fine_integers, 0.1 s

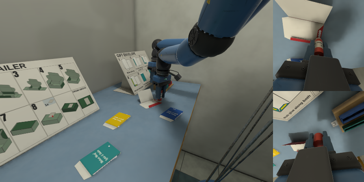R 598 -195 89, 2 10 -99, -17 -98 -10, 26. L 481 -97 43, 7 -1 -100, -17 -98 0, 24. Base. Camera 126 468 321, 65 -68 -35, -73 -69 -2
59751,-19461,8915,-30294,2645,-202,2612,48098,-9676,4252,31191,-2748,1085,2418,0,0,0

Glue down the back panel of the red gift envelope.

59797,-19483,8873,-30291,2646,-188,0,47651,-9335,5219,31243,-2750,879,0,5,4,-3
